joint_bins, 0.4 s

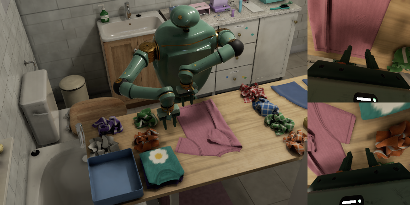R joints 88 47 -71 96 125 -121 89, 540 -249 102, -1 5 -100, 0 -100 -5, 41. L joints 121 -8 -108 95 132 -83 120, 387 -97 99, 0 2 -100, -1 -100 -2, 40. Torso joints 235. Base. Camera 1745 -585 1243, -77 17 -62, 26 96 -7

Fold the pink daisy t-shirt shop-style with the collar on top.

116 90 137 63 96 138 90 94 114 87 120 116 115 138 155 93 128 128 128 128
